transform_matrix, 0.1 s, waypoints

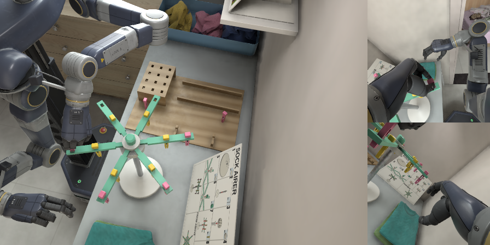R 255 -476 1053, 59 -2 -81, 79 21 57, 70, tips 15 4 125, 24 89 126, 6 89 125, -10 40 66, -21 39 60. L 224 -298 1150, -32 -16 -94, -43 90 0, 3, tips 16 -33 124, 16 -58 126, 7 -44 65, -10 -42 58, -21 -41 52. Base. Camera 623 -575 1893, -10 50 -86, 97 25 3
right matrix: -0.157 0.795 0.586 0.255 0.977 0.210 -0.022 -0.476 -0.141 0.569 -0.810 1.053; gripper: 0.070; thumb: 0.015 0.004 0.125; index: 0.024 0.089 0.126; middle: 0.006 0.089 0.125; ring: -0.010 0.040 0.066; little: -0.021 0.039 0.060
left matrix: -0.846 -0.428 -0.318 0.224 -0.399 0.904 -0.155 -0.298 0.354 -0.005 -0.935 1.150; gripper: 0.003; thumb: 0.016 -0.033 0.124; index: 0.016 -0.058 0.126; middle: 0.007 -0.044 0.065; ring: -0.010 -0.042 0.058; little: -0.021 -0.041 0.052
base: 0.000 0.000 0.000

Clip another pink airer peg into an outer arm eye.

right matrix: -0.161 0.794 0.586 0.255 0.977 0.214 -0.021 -0.476 -0.142 0.569 -0.810 1.053; gripper: 0.071; thumb: 0.015 0.003 0.124; ring: -0.010 0.041 0.065; little: -0.022 0.040 0.059
left matrix: -0.846 -0.428 -0.318 0.224 -0.398 0.904 -0.156 -0.297 0.354 -0.006 -0.935 1.141; gripper: 0.000; thumb: 0.017 -0.041 0.122; index: 0.017 -0.050 0.123; ring: -0.010 -0.041 0.058
base: 0.001 0.000 0.000
